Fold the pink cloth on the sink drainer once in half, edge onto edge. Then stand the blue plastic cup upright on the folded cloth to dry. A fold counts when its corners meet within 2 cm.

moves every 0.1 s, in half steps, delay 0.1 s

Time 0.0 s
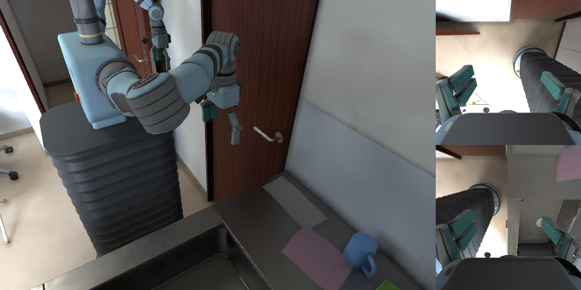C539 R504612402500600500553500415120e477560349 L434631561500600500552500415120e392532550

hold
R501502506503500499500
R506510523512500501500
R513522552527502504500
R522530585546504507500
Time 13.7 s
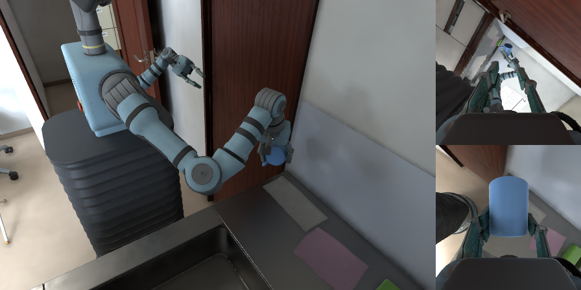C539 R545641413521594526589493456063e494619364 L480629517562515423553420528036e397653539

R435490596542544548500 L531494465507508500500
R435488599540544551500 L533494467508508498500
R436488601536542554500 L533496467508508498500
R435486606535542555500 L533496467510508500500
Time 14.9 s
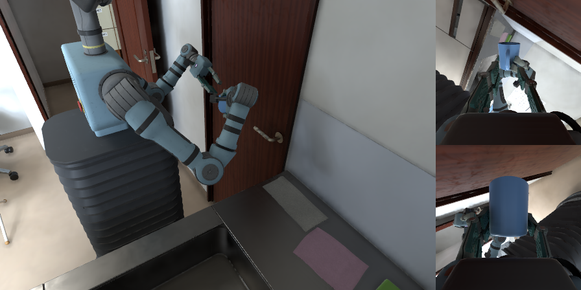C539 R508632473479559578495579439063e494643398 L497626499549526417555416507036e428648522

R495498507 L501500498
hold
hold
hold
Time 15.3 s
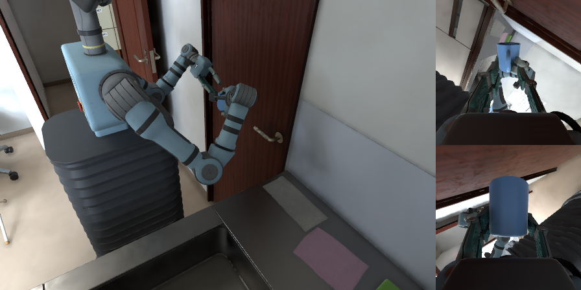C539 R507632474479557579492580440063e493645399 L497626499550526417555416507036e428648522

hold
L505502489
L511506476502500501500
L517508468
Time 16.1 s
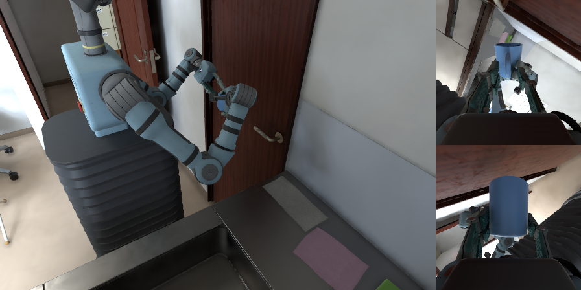C539 R507632474479557579492580440063e493645399 L502628490549526417555417506036e432648513

hold
hold
hold
hold
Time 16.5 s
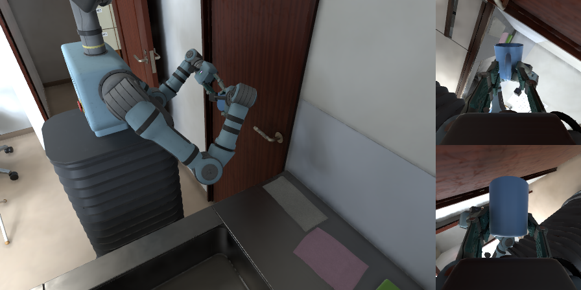C539 R507632474479557579492580440063e493645399 L502629489549527417555417506036e432648511

L500500500502500501464
hold
hold
hold
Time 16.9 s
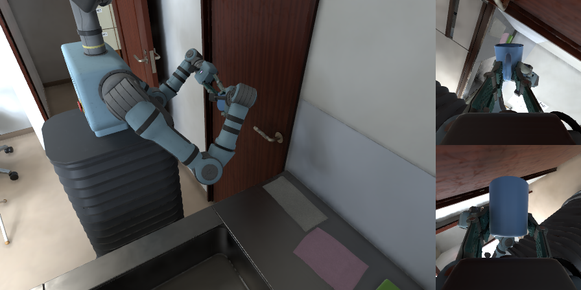C539 R507632474479557579492580440063e493645399 L502629489549527417555417505013e432648511

hold
hold
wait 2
R500500500500500500514
hold
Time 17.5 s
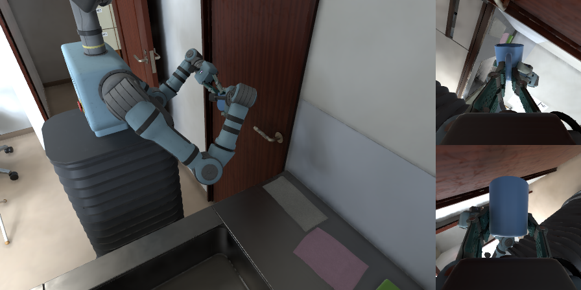C539 R507632474479557579492580440063e493645399 L502629489549528417555417505010e432648511

hold
hold
hold
hold
R503488485
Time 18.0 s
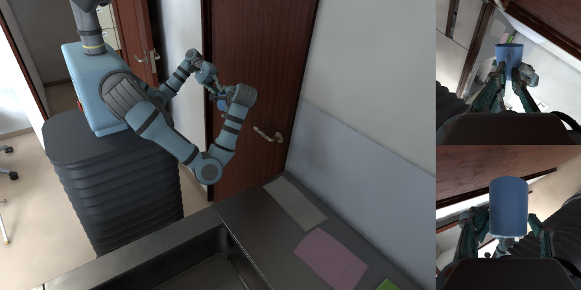C539 R507632474479557579492580440078e493645399 L502629489549528417555417505010e432648511

R509476465
R520468439496502499500
R530472417489502498500 L499498497501500498500
R544498404480504494500 L498500499502502494500
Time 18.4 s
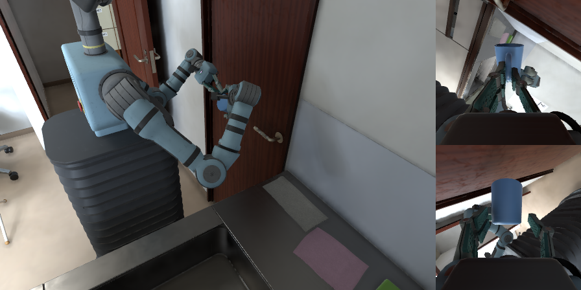C539 R511627464480559578492578438078e496638390 L502629489549527417555417505010e432648511

R554528396472506491500 L497504505507506486500
R558544397467506487500 L491510516518512471500
R561548396466506486500 L488512525528518456500
R562548395464506485500 L484516530534522446500
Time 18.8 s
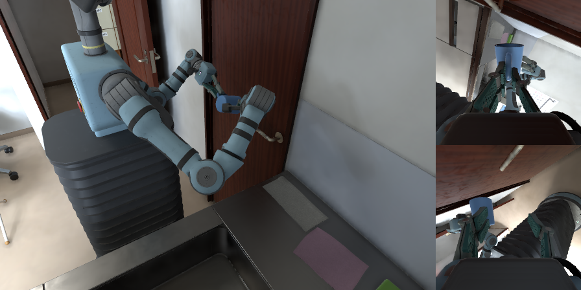C539 R521631445486572568494568427078e495626371 L501630490549527417545411497010e431649512

R561548394464504485500 L482518529535522442500
R562550392464504485500 L484522528536522440500
R561548394467504485500 L485524526535522442500
R561548394469504486500 L487526523537520443500
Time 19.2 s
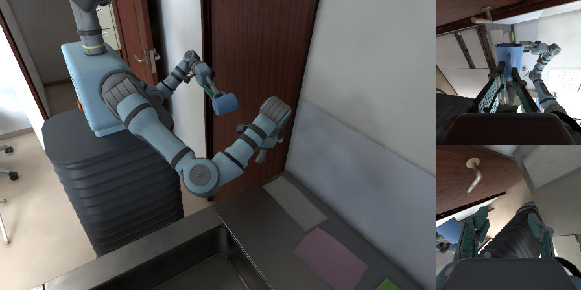C539 R536643420497588547498547412078e493619363 L497634497547529416496406465010e428650518

R562548392469502486500 L486530520538518441500
R562548392471504485500 L487536515539518439500
R559548395474504485500 L488538511538518441500
R561550396475504483500 L490538508538518441500
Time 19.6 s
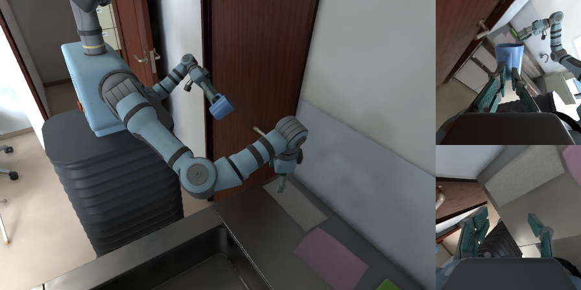C539 R549654397506595530500530405078e492617360 L495642501549531418451432446010e422652521

R561552396476506481500 L492536504539518442500
R561554396479508478500 L492532502541520443500
R561556396480508476500 L492530502541520443500
R560558398480510476500 L493526503539522442500
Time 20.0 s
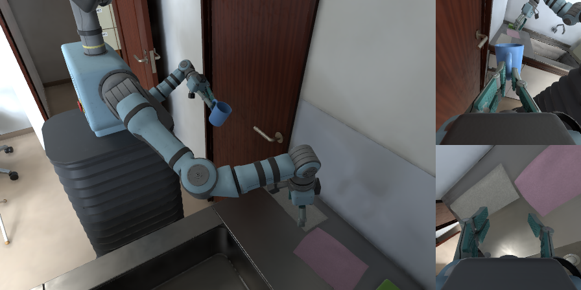C539 R562665375519597517500518402078e492618361 L493649502551533420423477441010e417656520

R555558402481510475500 L495524504537522446500
R542544424483510479500 L495516504528518459500
R529530450487508484500 L496510502518512474500
R518516471491504489500 L497504501512506486500
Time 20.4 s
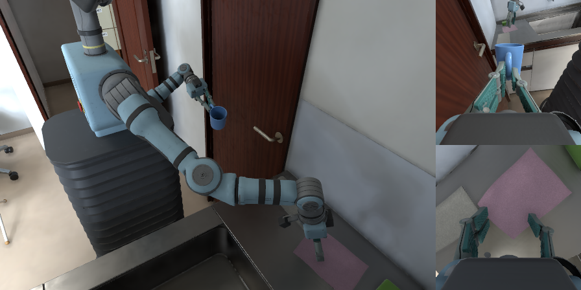C539 R572676357532594507496509400078e494620365 L492654503552533421414520452010e415657519

R510510482493504493500 L499502502506504492500
R504506491 L499500502502502497500
R502502497
R501500498498500499500
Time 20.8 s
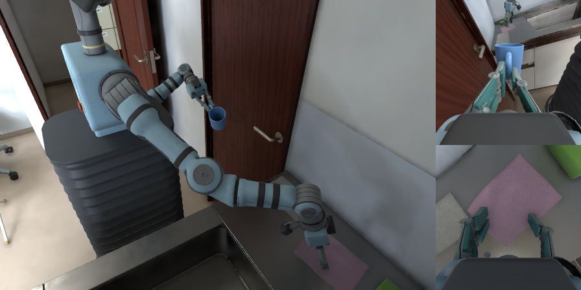C539 R574678354536593503494506400078e495621366 L492654503551534421414526456010e415657519

hold
hold
hold
R501504503
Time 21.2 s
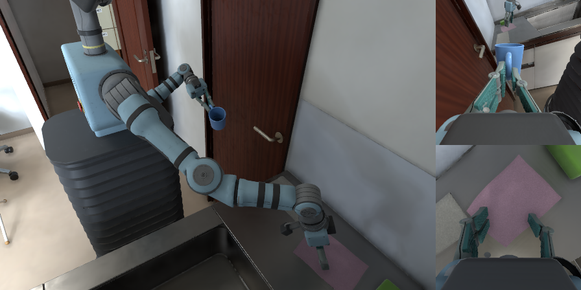C539 R574678354537593503494505400078e495621366 L492654503551534421414526456010e415657519

R501508503
R501510503
R502510501
R502510501
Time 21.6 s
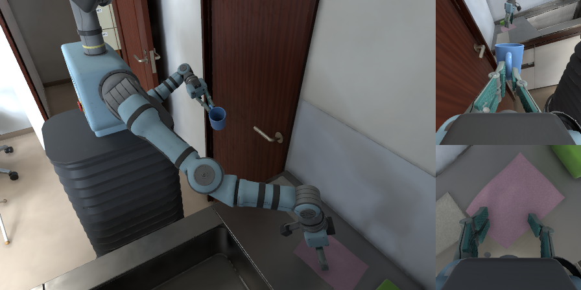C539 R574680354537593503494505400078e495621367 L492654503551534421414526455010e415657519

R501510503
R502510504
R501510503
R500510500
